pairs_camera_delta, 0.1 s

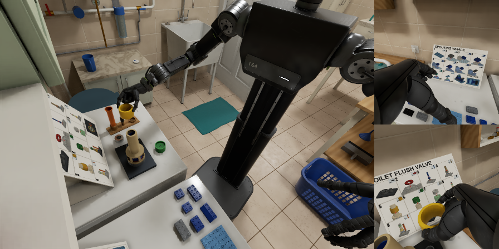R -252 -69 737, -23 97 -11, -97 -22 10, 35, tips 13 7 104, 13 72 105, 5 38 53, -9 35 47, -18 35 42. L 261 155 335, -66 32 68, 38 -64 66, 81, tips 13 10 103, 18 -89 104, 3 -90 105, -11 -90 102, -24 -88 86. Base. Camera 1581, 9 -69 -71

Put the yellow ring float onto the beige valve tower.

R: position x=+17 y=+20 z=-55 rotation rx=+0.8 ry=-6.2 rz=-6.5 grip=-15 thumb thumb_x=+0 thumb_y=+13 thumb_z=-1 index index_x=+1 index_y=-12 index_z=-1 middle middle_x=+0 middle_y=+0 middle_z=+0 ring ring_x=+0 ring_y=+0 ring_z=+0 little little_x=+0 little_y=+0 little_z=+0 | L: position x=+0 y=+0 z=+0 | base forward=+0 left=+0 turn_left=+0.0
